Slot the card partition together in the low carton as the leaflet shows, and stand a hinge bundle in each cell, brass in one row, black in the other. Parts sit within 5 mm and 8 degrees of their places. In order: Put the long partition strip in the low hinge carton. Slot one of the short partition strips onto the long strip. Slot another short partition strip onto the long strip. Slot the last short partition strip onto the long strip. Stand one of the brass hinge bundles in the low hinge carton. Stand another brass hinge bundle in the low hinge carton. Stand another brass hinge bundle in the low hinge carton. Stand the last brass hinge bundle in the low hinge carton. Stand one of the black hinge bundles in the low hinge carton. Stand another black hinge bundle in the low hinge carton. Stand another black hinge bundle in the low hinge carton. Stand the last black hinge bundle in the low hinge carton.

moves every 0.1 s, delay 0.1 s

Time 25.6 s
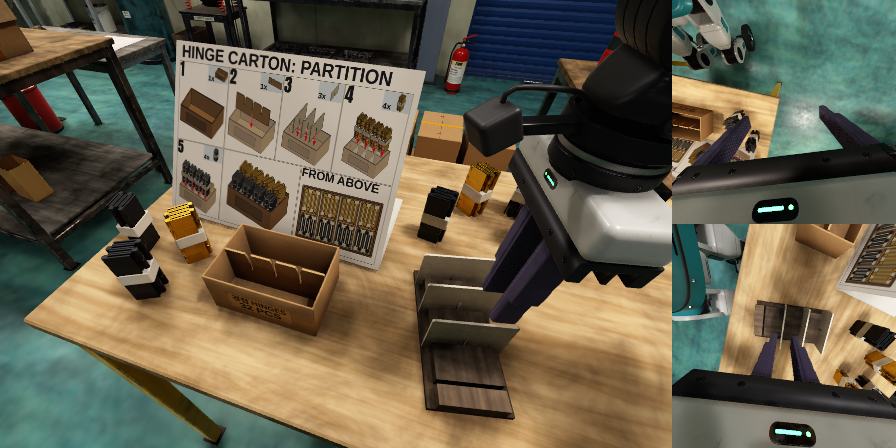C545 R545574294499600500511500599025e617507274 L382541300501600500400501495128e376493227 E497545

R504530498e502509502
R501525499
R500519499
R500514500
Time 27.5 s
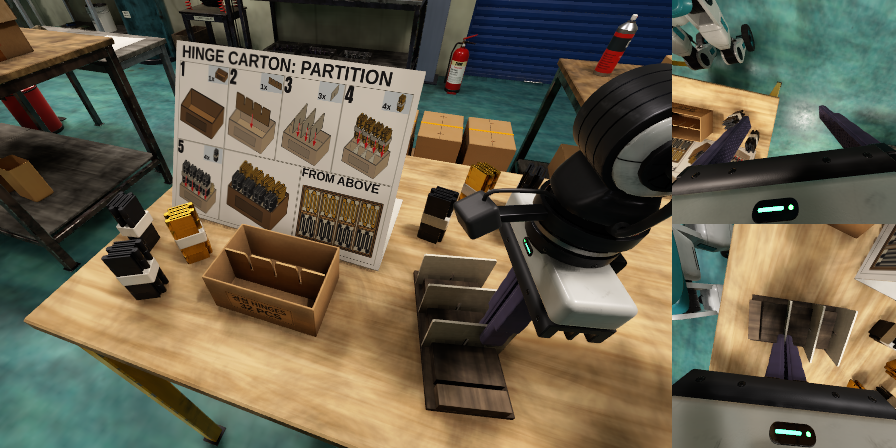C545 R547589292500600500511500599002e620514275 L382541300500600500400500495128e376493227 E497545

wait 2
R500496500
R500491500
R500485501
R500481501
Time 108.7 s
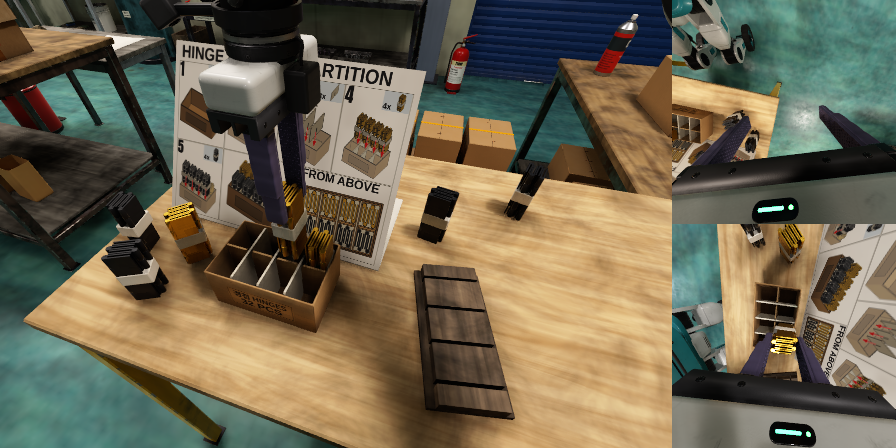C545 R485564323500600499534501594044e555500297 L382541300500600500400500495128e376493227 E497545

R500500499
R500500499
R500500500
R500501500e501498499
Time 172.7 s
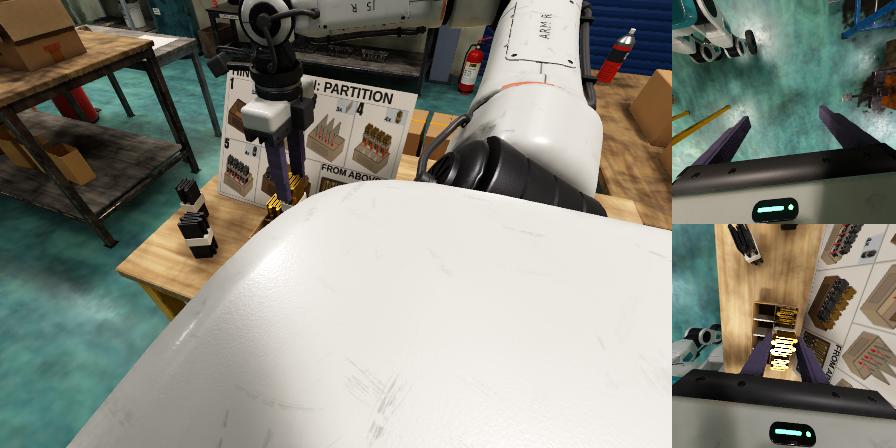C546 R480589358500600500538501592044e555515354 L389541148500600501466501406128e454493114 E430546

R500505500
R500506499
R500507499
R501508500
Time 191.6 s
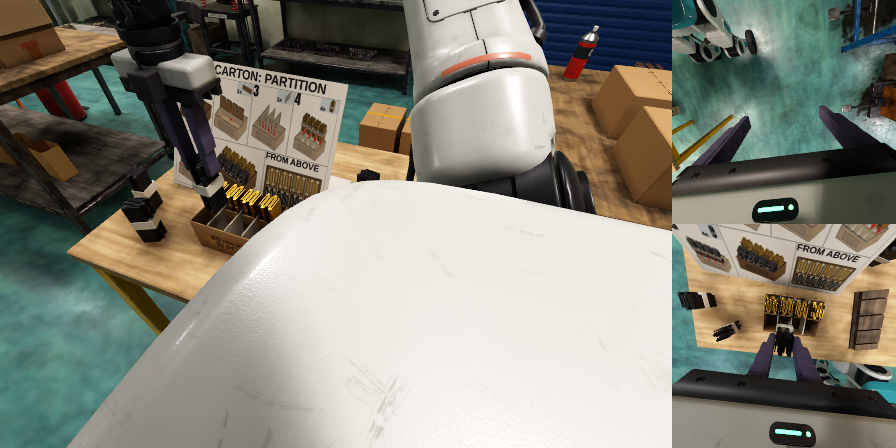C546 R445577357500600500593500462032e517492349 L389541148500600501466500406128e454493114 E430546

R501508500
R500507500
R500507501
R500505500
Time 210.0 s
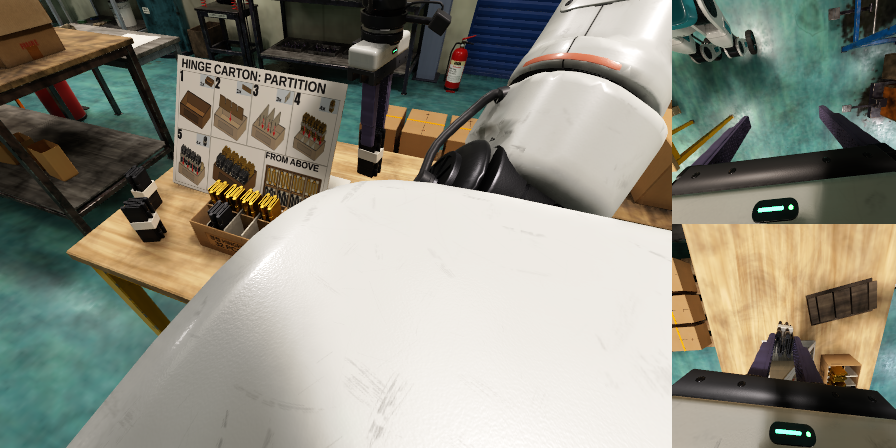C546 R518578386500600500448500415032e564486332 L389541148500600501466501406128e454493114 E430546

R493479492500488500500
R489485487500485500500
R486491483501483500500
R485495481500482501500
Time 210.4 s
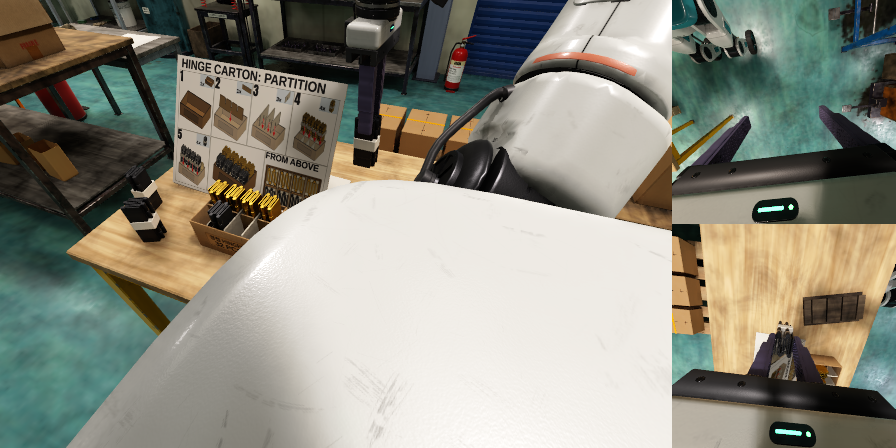C546 R515570382501600501465501406032e565485329 L389541148500600500466500406128e454493114 E430546

R485497480499483501500
R484498480500483500500
R484498481500483500500
R484498482500483500500e502505505
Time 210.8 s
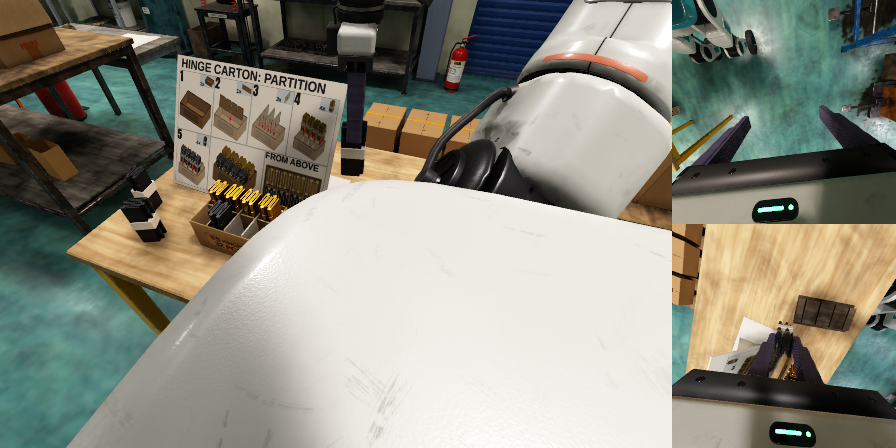C546 R508570373500600501491501400032e566485328 L389541148500600500466500406128e454493114 E430546

R483498482499482500500e501506507
R482498483499482501500
R482498483500483501500
R481498484500483500500
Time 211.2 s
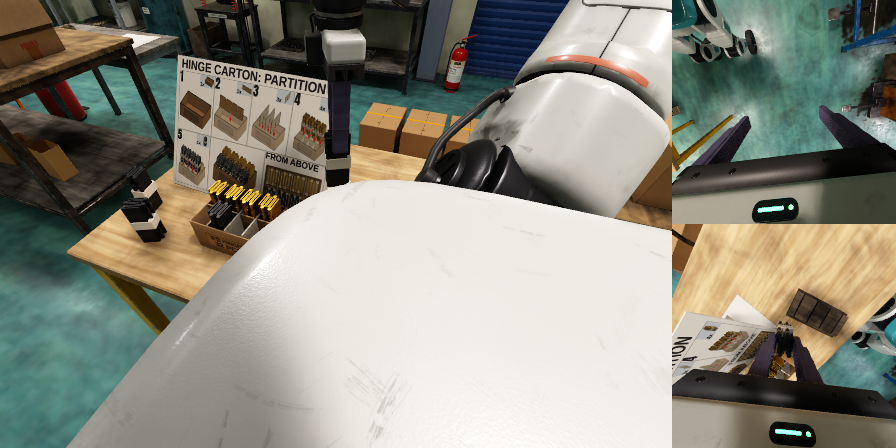C546 R500570366500600500518500402032e565487331 L389541148500600500466500406128e454493114 E430546

R480498486500483500500
R479499488500483501500
R478499489500483501500
R479498490500483500500
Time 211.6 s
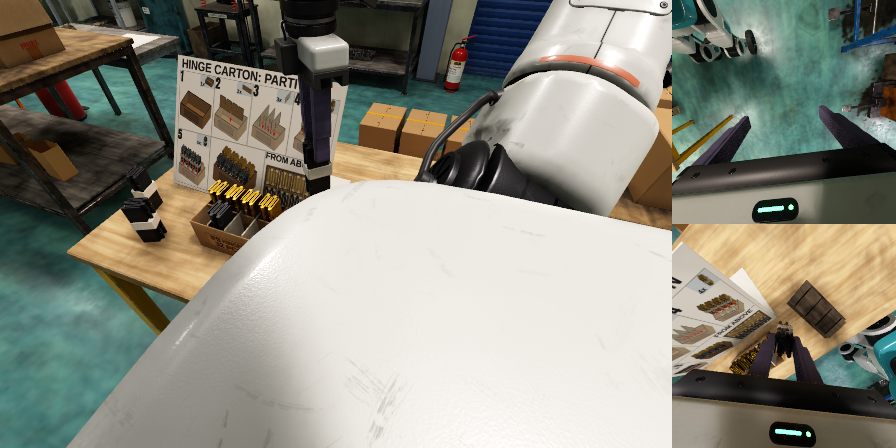C546 R491570360500600501543501410032e562488335 L389541148500600500466500406128e454493114 E430546

R478498491500483500500
R477498491499482501500
R477497491499482501500
R476497493500483500500
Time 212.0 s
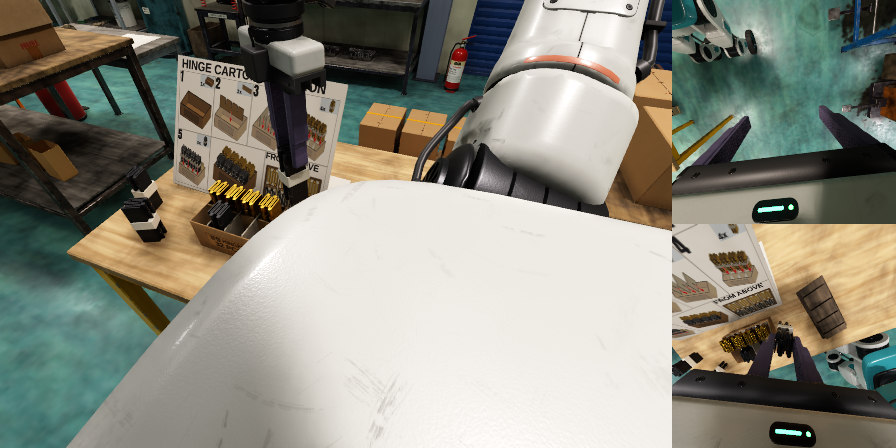C546 R482570356500600500566500425032e555490341 L389541148500600500466500406128e454493114 E430546

R476498493500483500500
R477498493500483501500
R477498493500483501500
R477499494500483501500
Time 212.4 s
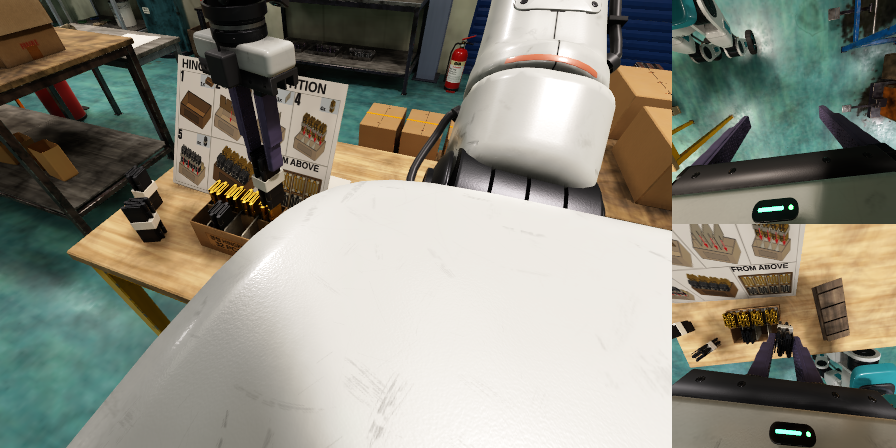C546 R471570353500600500583500445032e546491345 L389541148500600500466500406128e455493114 E430546

R480504495500486501500
R484510496500489501500
R492513497500494500500
R498514499500498500500
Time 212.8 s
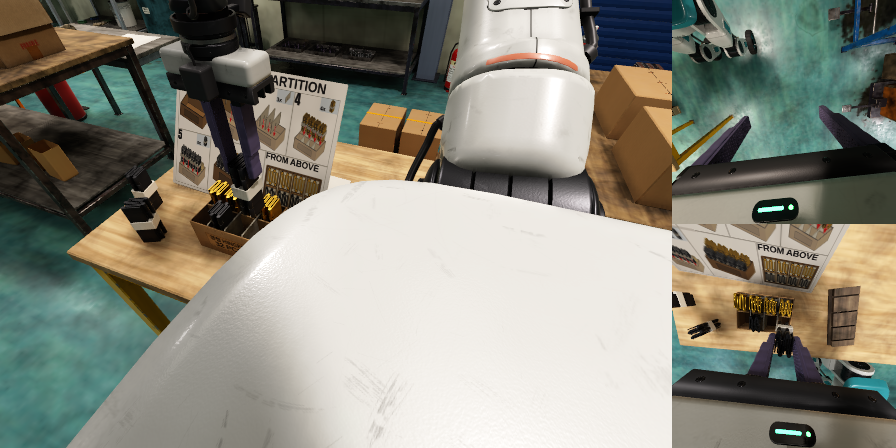C546 R463574351499600500592500462032e537491348 L390541148500600500466500406128e454493114 E430546

R500511499e499507504
R501508499
R500507500
R500508500
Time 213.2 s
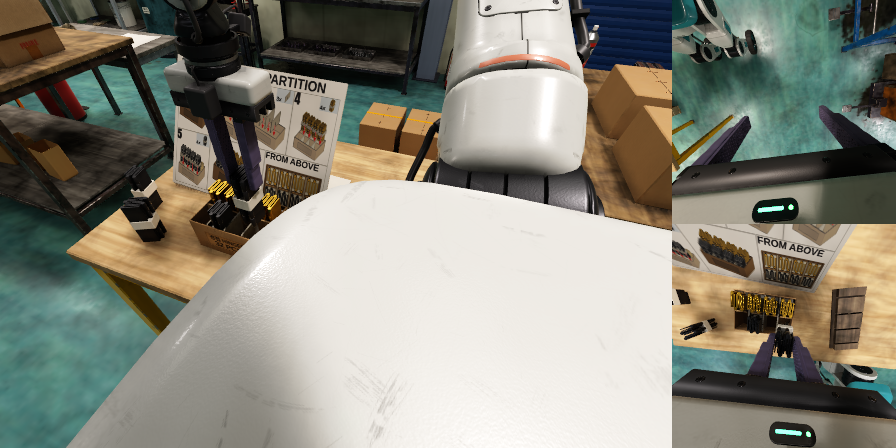C546 R463579351499600500593501463032e536493349 L390541148500600501466501406128e454493114 E430546

R500508499
R500507499
R500505500
R501503500
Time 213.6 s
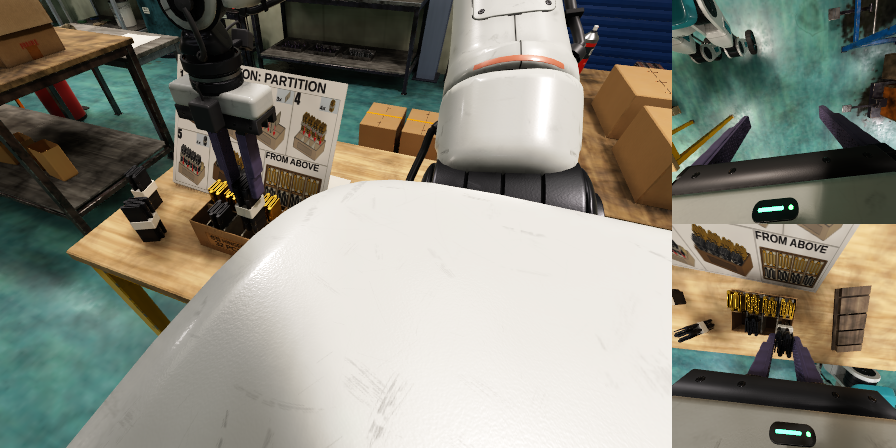C546 R463583351499600500593500463032e535494350 L389541148500600501466501406128e454493114 E430546

R501502499
R500501499
hold
hold
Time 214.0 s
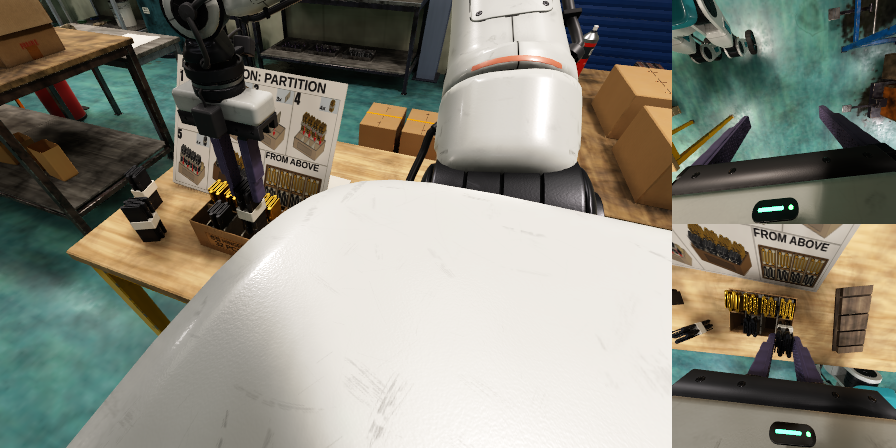C546 R463585351499600500593500462032e535494350 L389541148500600501466501406128e454493115 E430546

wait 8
R500499500
R500500499
R500500499
R500500499
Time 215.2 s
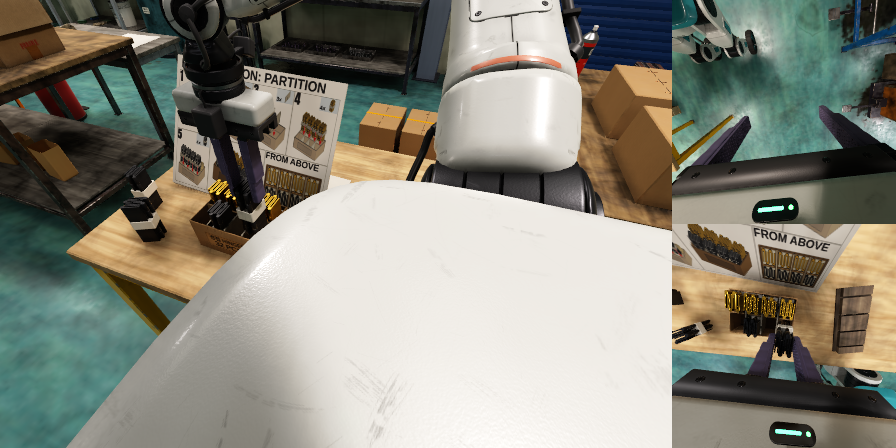C546 R463585351499600500593500462032e535494350 L389541148500600501466501406128e454493114 E430546

R500500499
hold
R500499500
R500500500
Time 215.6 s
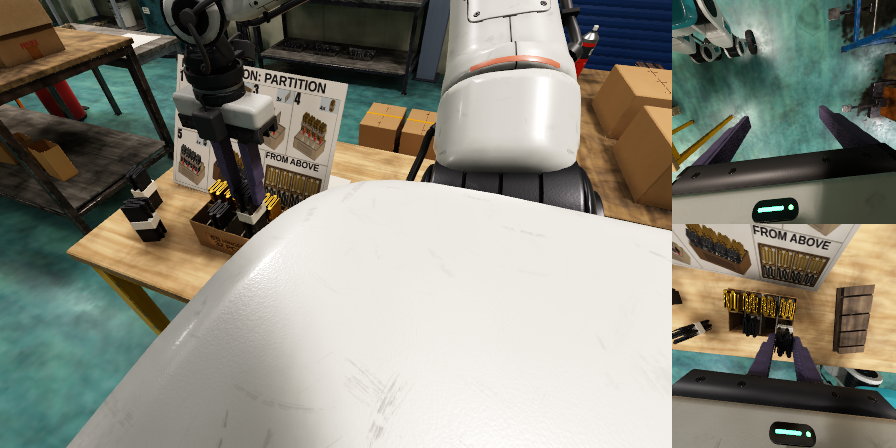C546 R463586350499600500593500463032e534495351 L389541148500600501466501406128e454493114 E430546

R501500499
R501500499
R500500500
R500500500
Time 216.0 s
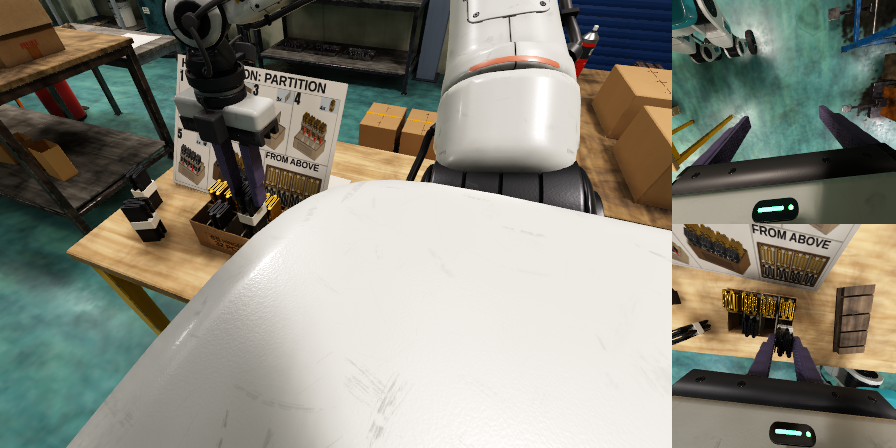C546 R463587350499600500593500463032e534495351 L389541148500600501466501406128e454493114 E430546

R500500500
R500500500
R500500499
hold
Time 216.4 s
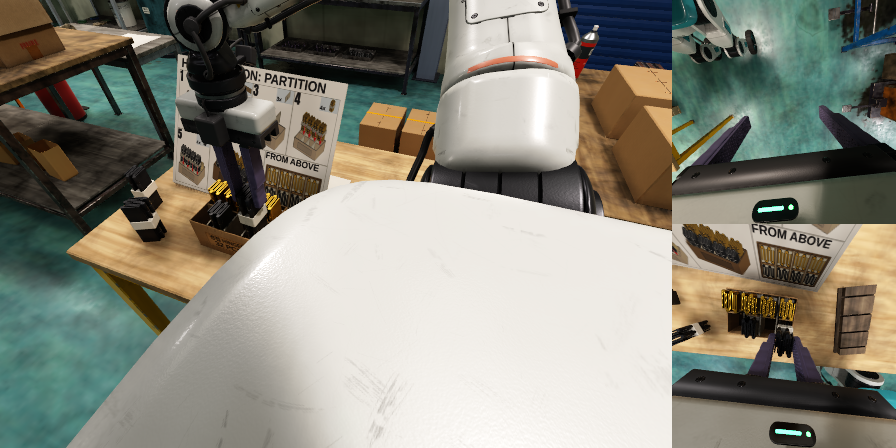C546 R463588350499600500593500463032e534495351 L389541148500600501466501406128e454493114 E430546

hold
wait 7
R500499500
R500501501
R500503501
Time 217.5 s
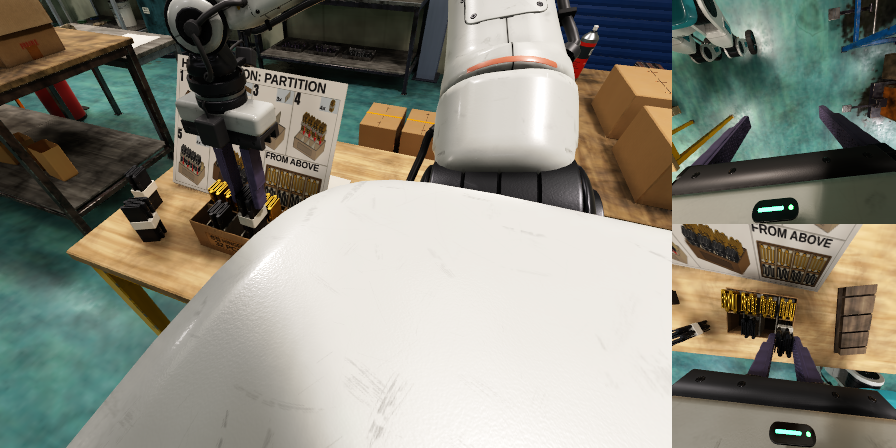C546 R463588350499600500593500463032e534495351 L389541148500600501466501406128e454493115 E430546

R500505500
R500506499
R500507500
R500508500
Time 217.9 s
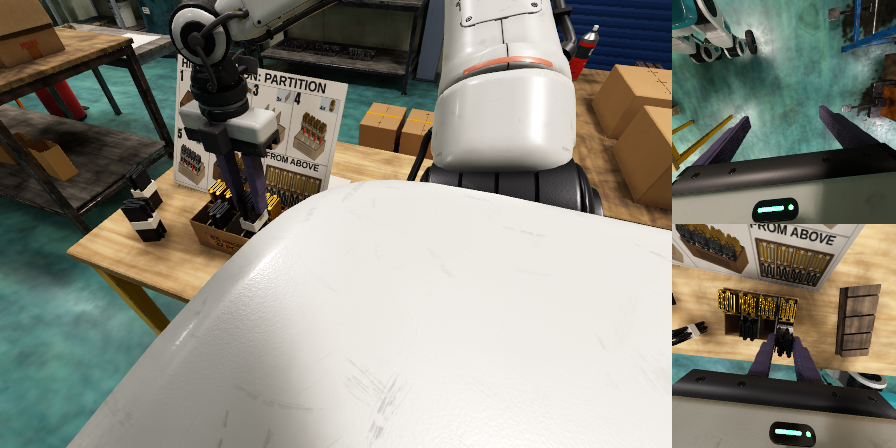C546 R463592351499600500593500463032e533496352 L389541148500600501466501406128e454493115 E430546

R501508499
R500508499
R500508500
R500508500
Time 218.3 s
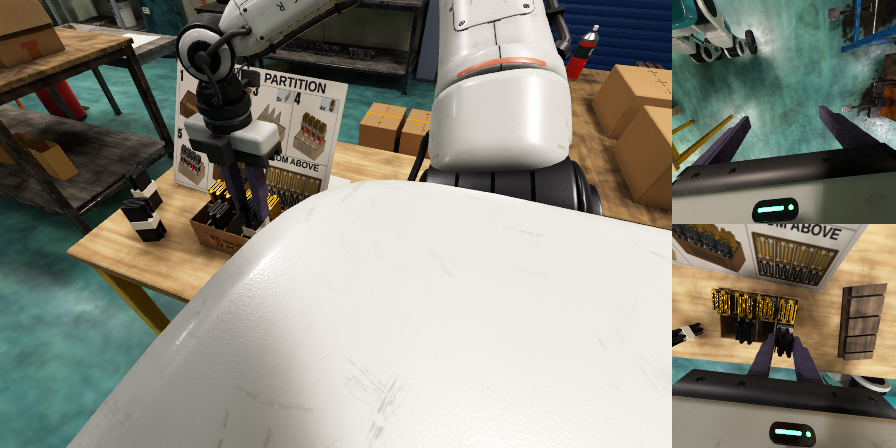C546 R463596351500600500593500463032e532497352 L389541148500600501466501406128e454493115 E430546

R500508500
R500509500
R500508500
R500506500
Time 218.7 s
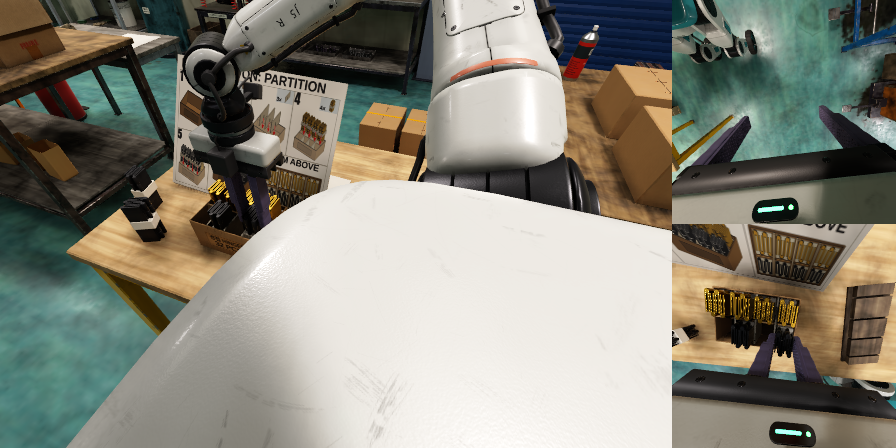C546 R463601351499600500593500463032e530498353 L389541148500600501466501406128e454493114 E430546

R501505499
R500503499
R500501500
R500499500
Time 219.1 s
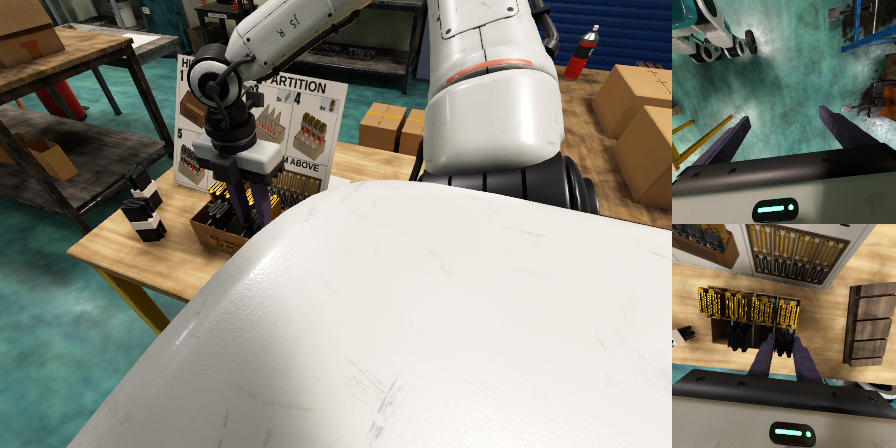C546 R463604351499600500593500462032e529499354 L389541148500600501466501406128e454493114 E430546

hold
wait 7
R500500500501500500514
R500500500501500500511
R500500500500500500500
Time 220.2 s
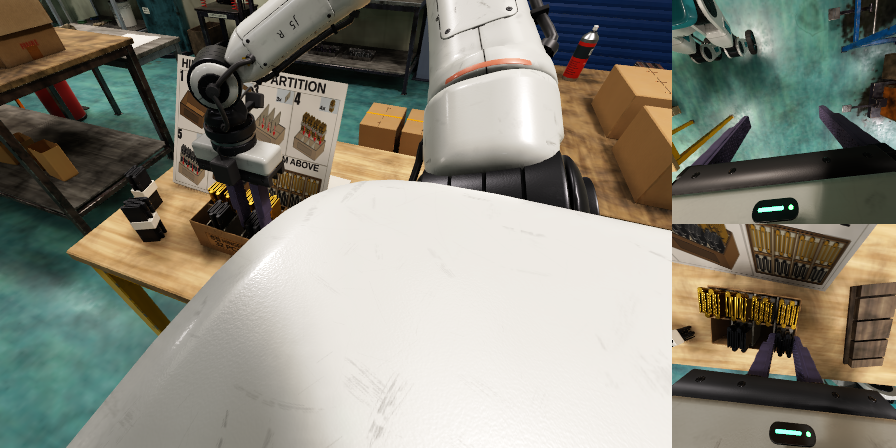C546 R463604351499600500593501463032e528499354 L389541148500600501466501406128e454493115 E430546

hold
hold
hold
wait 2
R500494500
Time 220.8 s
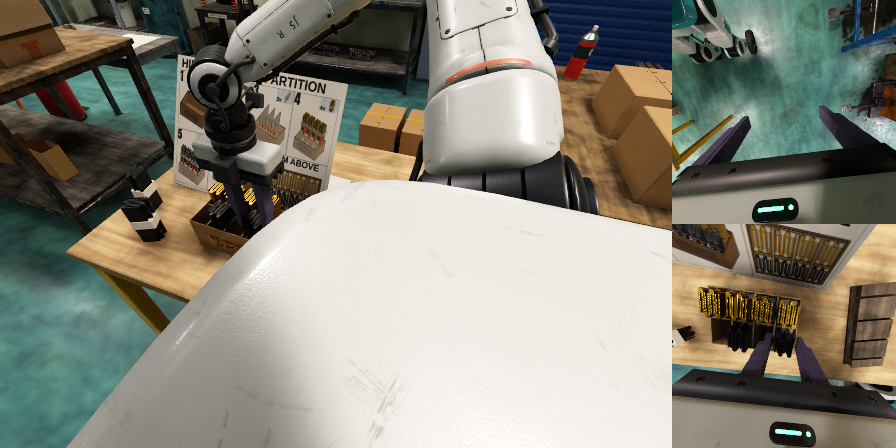C546 R463604351499600500593501462043e528499354 L389541148500600501466501406128e454493115 E430546

R500488499
R500482499
R500477500
R500475500
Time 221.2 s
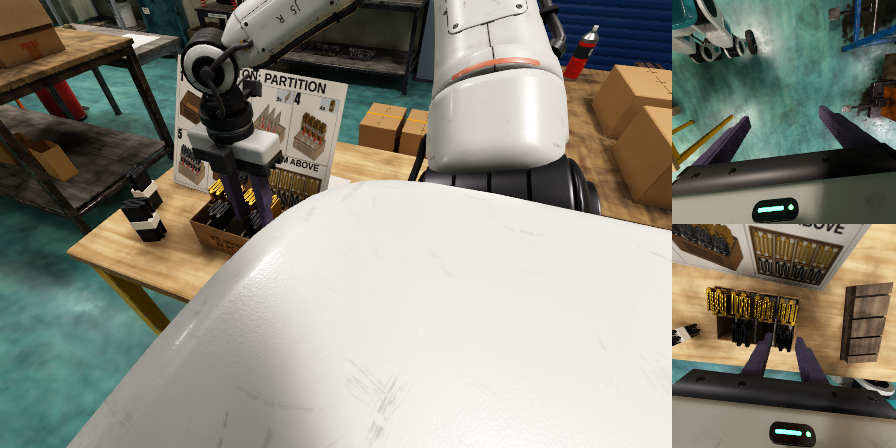C546 R463598350499600500593501463043e530498353 L389541148500600501466501406128e454493115 E430546

R500475500
R500479501
R500486500
R500493500
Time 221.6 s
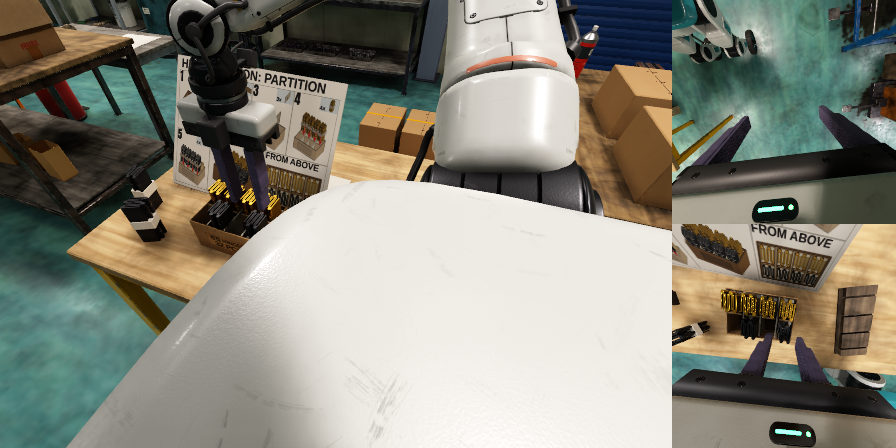C546 R463588351499600500593501463043e534495351 L389541148500600501466501406128e454493115 E430546

hold
hold
hold
B504500500
B515500500
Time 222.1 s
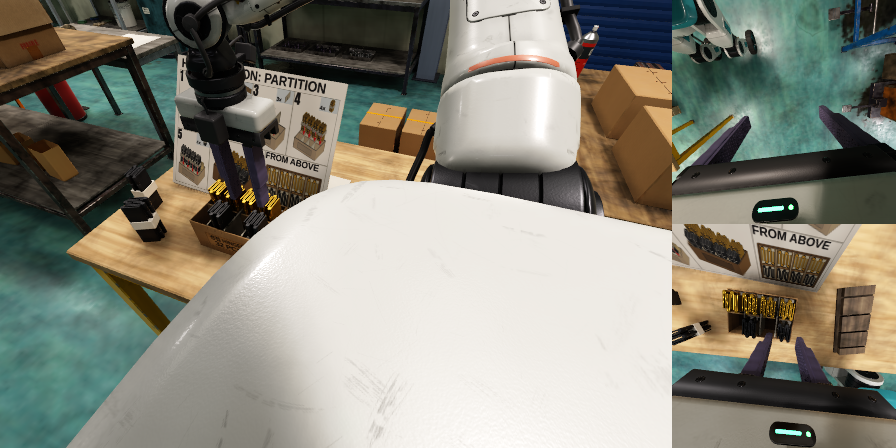C546 R463587351499600500593501462043e534494350 L389541148500600501466501406128e454493115 E430546

B531500500
B544500499
B552500499
B555500500
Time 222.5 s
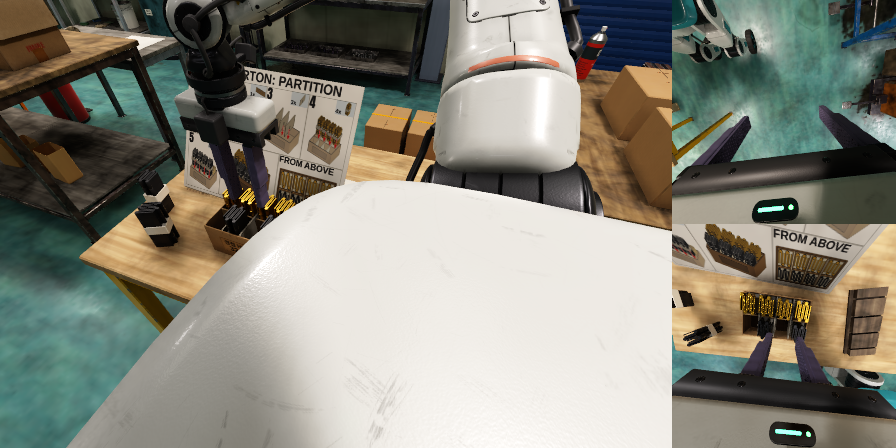C546 R463587351499600500593501463043e534494351 L389541148500600501466501406128e454493115 E430546

B552500500
B543500499
B530500499
B515500500
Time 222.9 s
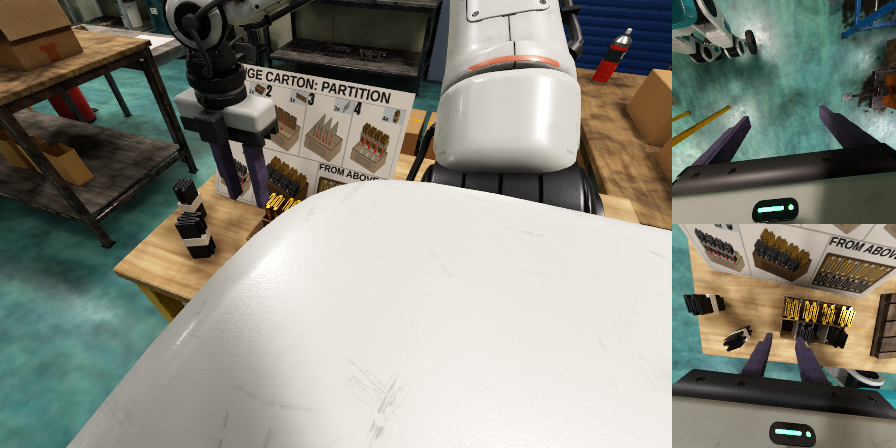C546 R463587351500600500593500462043e535494350 L390541148500600501466501406128e455493114 E430546

hold
hold
hold
hold
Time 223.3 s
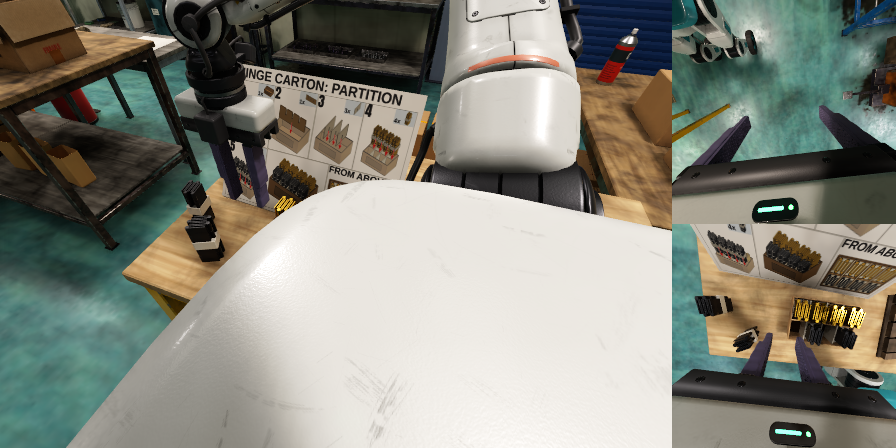C546 R463587351500600500593501462043e534494351 L389541148500600501466501406128e454493115 E430546

hold
hold
hold
hold
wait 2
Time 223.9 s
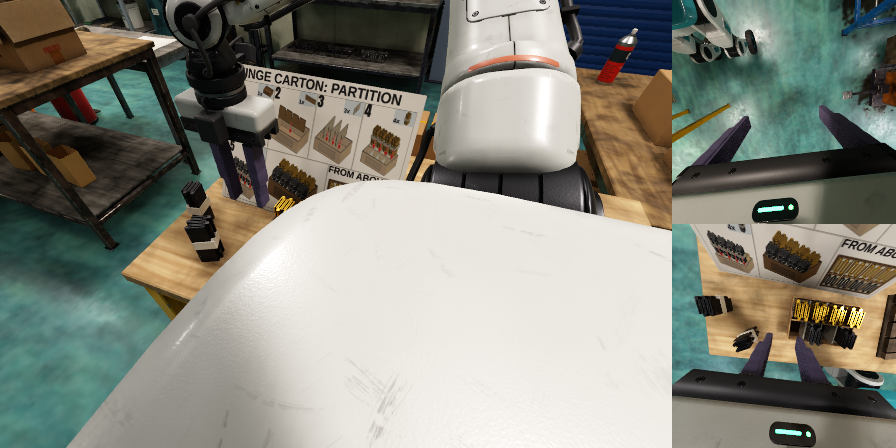C546 R463587351499600500593501462043e534494350 L389541148500600501466501406128e454493115 E430546

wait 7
R495500503500499500500
R490501506
R485501509500498500500
R481501512500497500503
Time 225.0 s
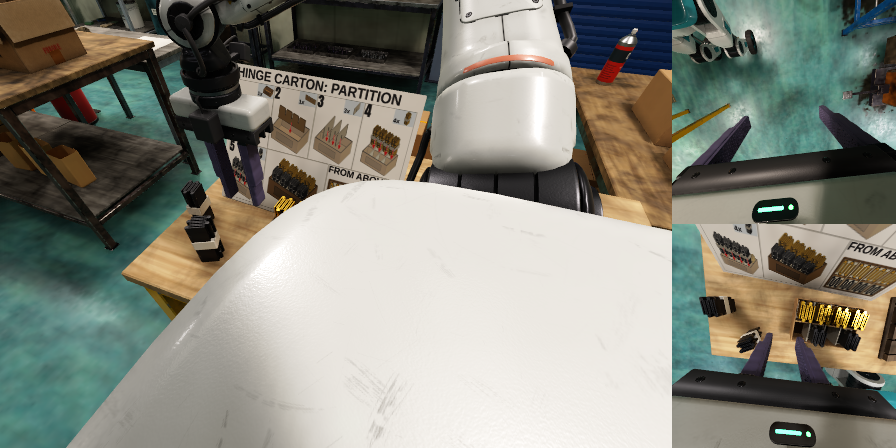C546 R460587352500600500593500464043e532494351 L389541148500600501466501406128e454493115 E430546

R476500516500496500500
R471500519500495500500
R470500519500495501500
R470500519500495501500
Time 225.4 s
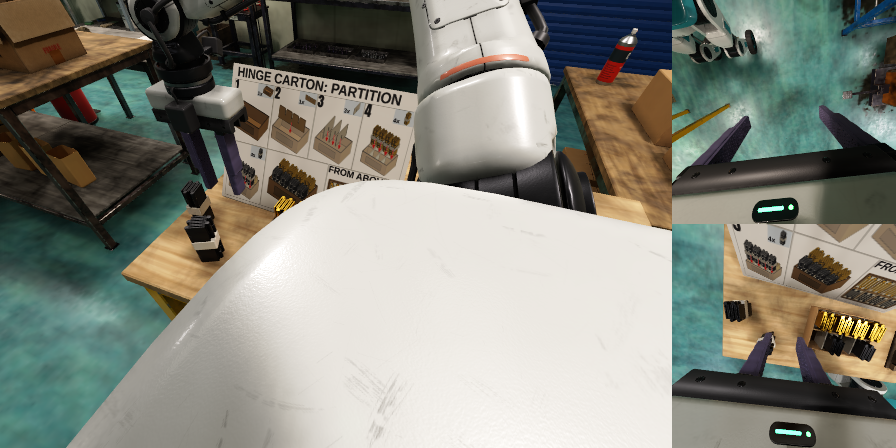C546 R449587360500600500595500470046e521494351 L389541148500600501466500406128e454493115 E430546

R470500520501495501500
R470501520501495501500
R470501519500495501500
R470501519500495501503
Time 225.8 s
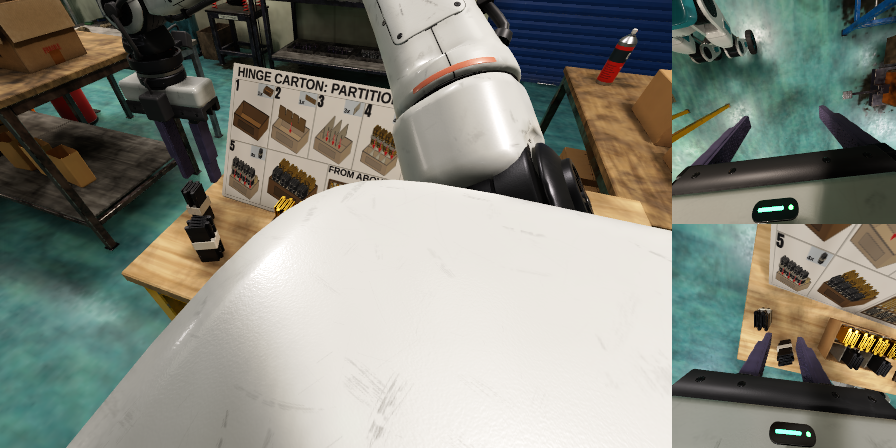C546 R436588368500600500597500477046e507497350 L389541148500600501466500406128e454493115 E430546

R475505516
R482510511501498500500
R489512507
R496511504
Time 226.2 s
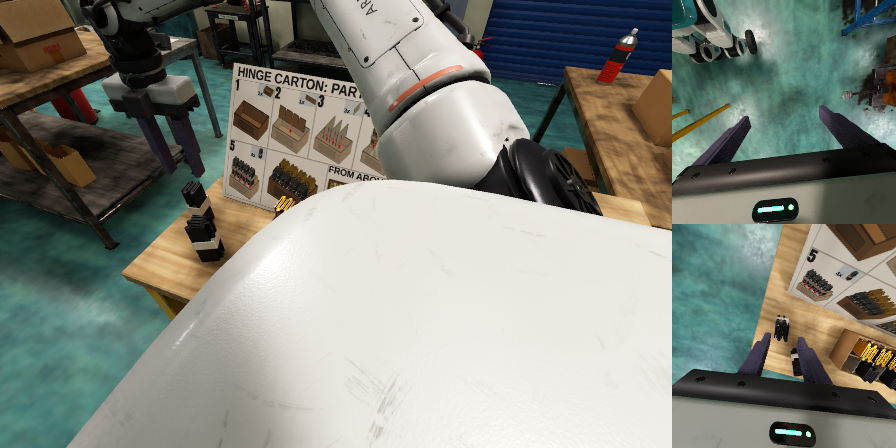C546 R426591374500600500598500482049e495503348 L389541148500600501466501406128e454493115 E430546

R499506501
hold
hold
hold
hold
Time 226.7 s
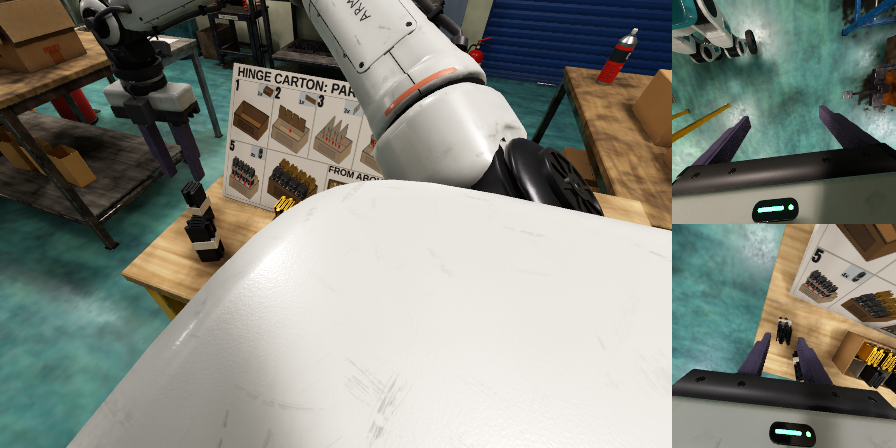C546 R425593374500600500598500482049e493504348 L389541148500600501466501406128e454493115 E430546

hold
R501500500
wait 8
R500503500
R500505501500500500497
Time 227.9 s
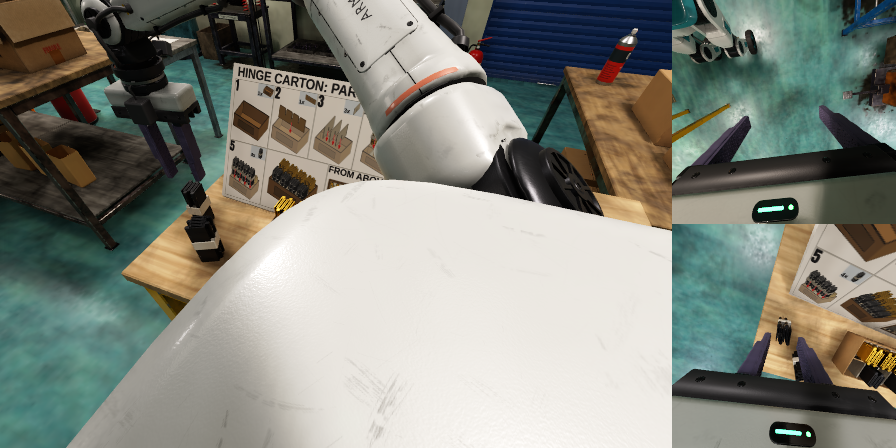C546 R426593374500600500598500482049e493504348 L389541148500600501466501406128e454493115 E430546

R500509501
R500512501
R501513501
R501512501
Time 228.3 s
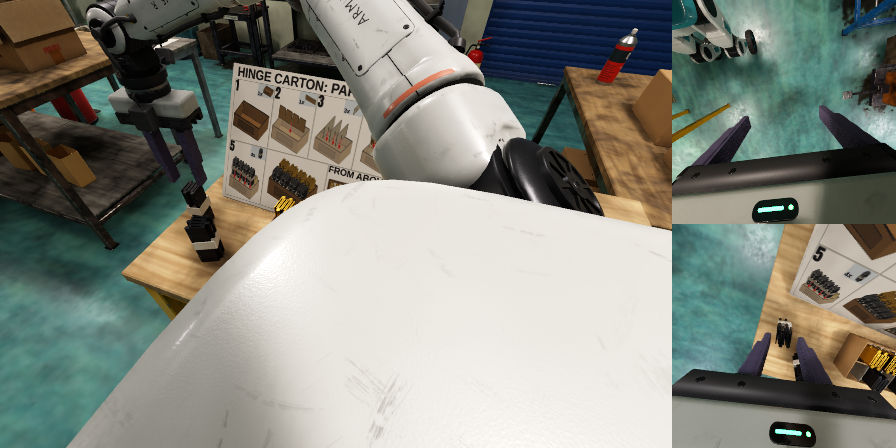C546 R426596375500600500598500482046e492506349 L389541148500600501466501406128e454493115 E430546

R500510500
R500507499
hold
R500501500
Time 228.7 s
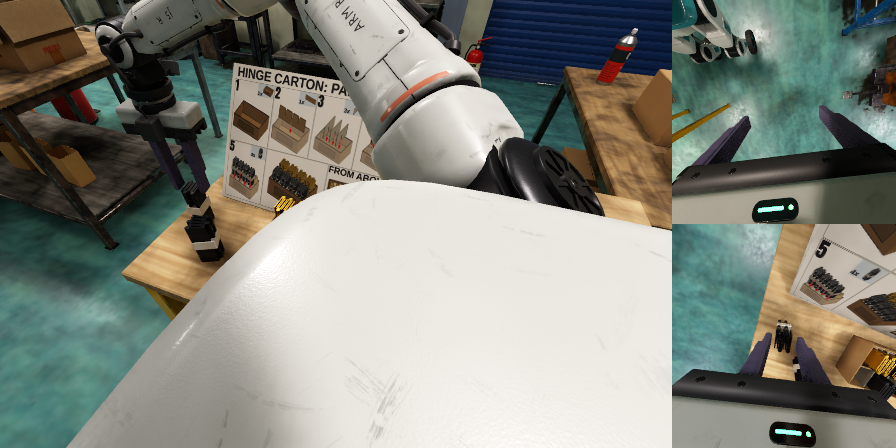C546 R426601375500600500598500482046e492508349 L389541148500600501466501406128e454493115 E430546

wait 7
R500500500500500500460
R500500500500500500460
R500500500500500500460
hold
R500500500500500500460
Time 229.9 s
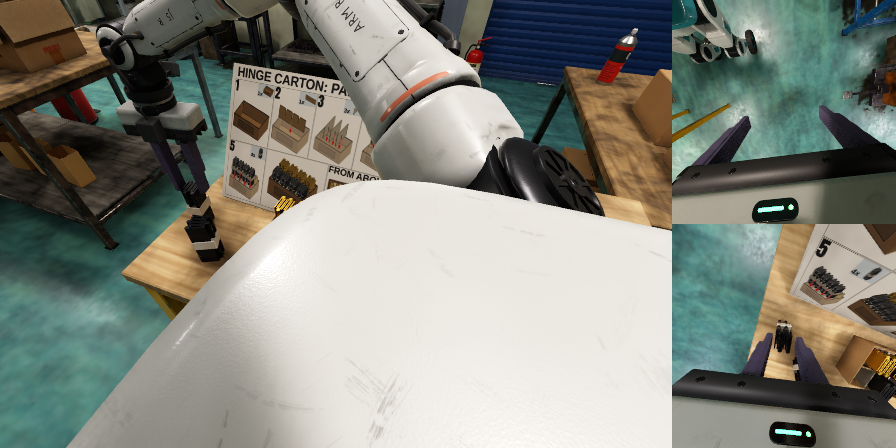C546 R426601375500600500598500482033e492508349 L389541148500600501466501406128e454493115 E430546

R500500500500500500490
R500500500500500500490
R500500500500500500490
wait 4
R500499500
R500498500
R500496500
R500494500
R499491500e504500502
R499491500e503500502
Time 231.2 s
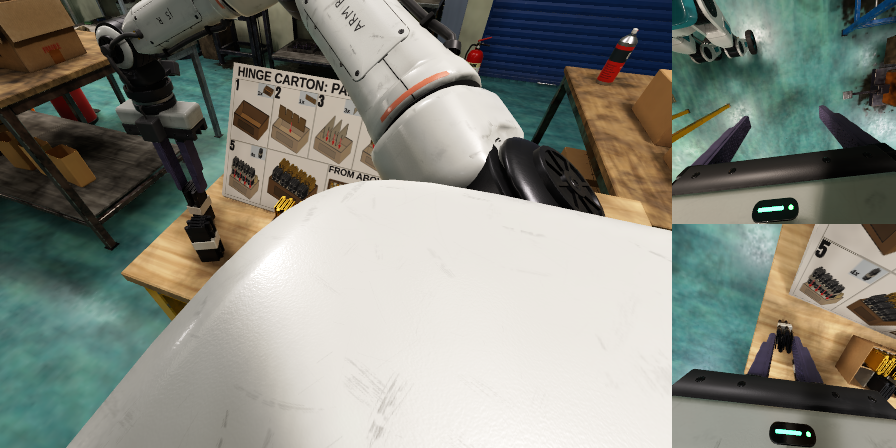C546 R426601375500600500598500482032e492507349 L390541148500600501466501406128e455493114 E430546

Re502499500
R499495500
hold
hold
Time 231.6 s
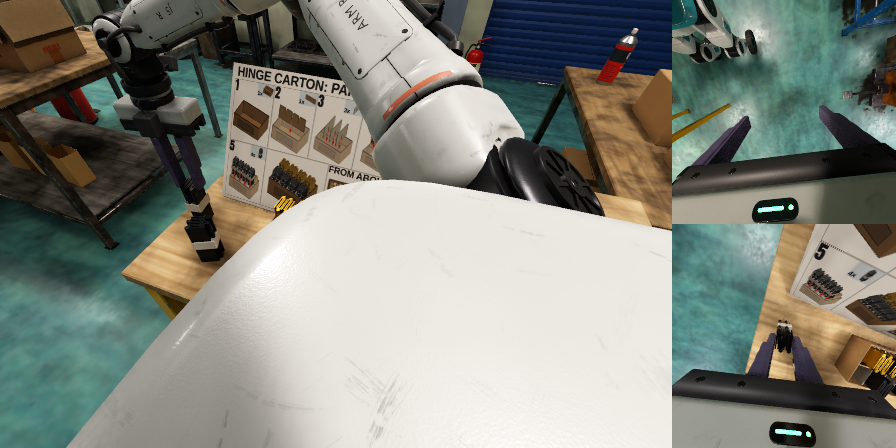C546 R426599375500600500598500482032e493507349 L390541148500600501466501406128e455493114 E430546

hold
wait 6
R500493499
R501488499
R500482499
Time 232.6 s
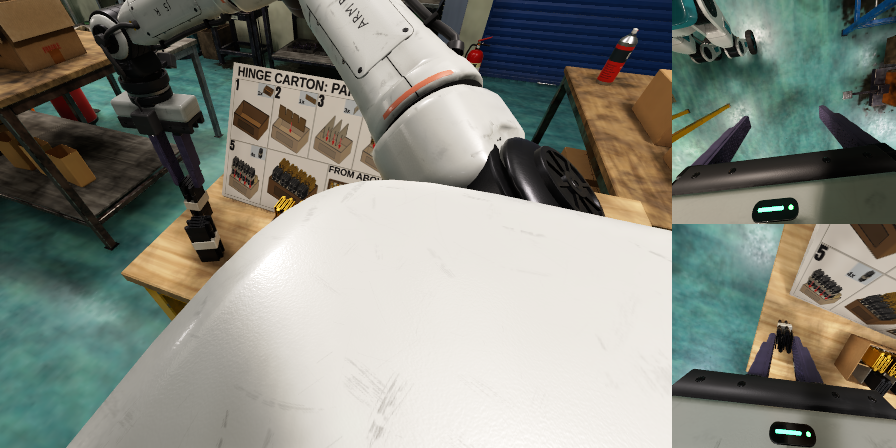C546 R426597375500600500598500482032e493507349 L390541148500600501466501406128e455493114 E430546

R500478500
R499472500
R500469499
R500467499
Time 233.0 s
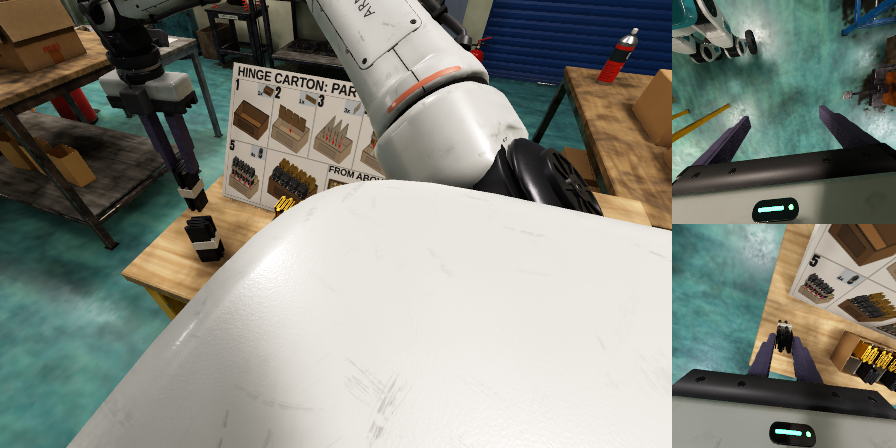C546 R426587375500600500598500482032e494504348 L390541148500600501466501406128e455493114 E430546

R501468500
R500468500
R501469498
R507472495
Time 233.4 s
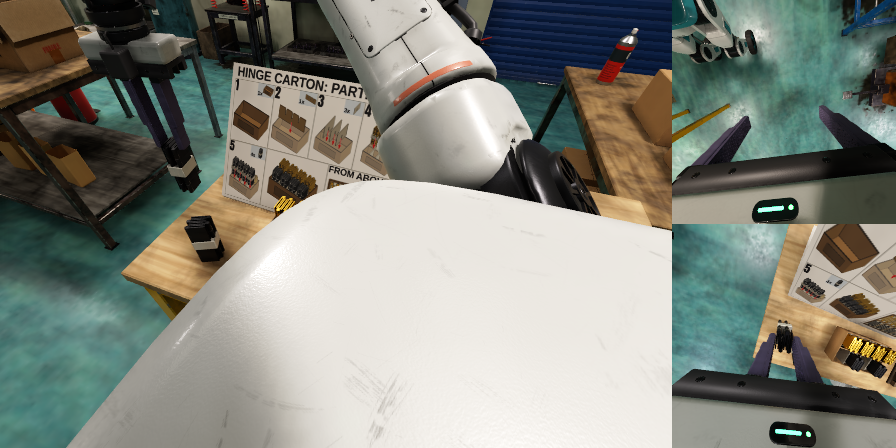C546 R426574375500600500598500482032e495499346 L390541148500600501466501406128e454493114 E430546

R514477492e521492505
R522486489500502500500e530497510
R526494487
R528498486499502500500
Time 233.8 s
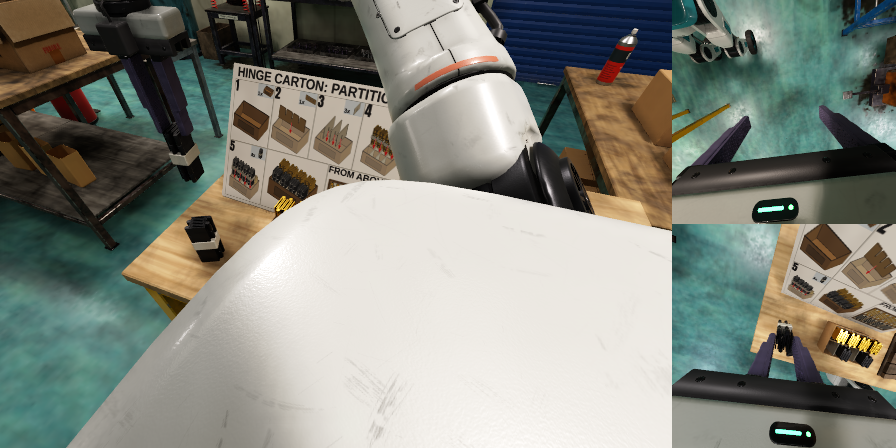C546 R433567371499600501598501480032e503495347 L389541148500600501466501406128e454493114 E430546

R527498486499503500500
R527498485499503500500
R527497485500503499500
R527497485500503499500
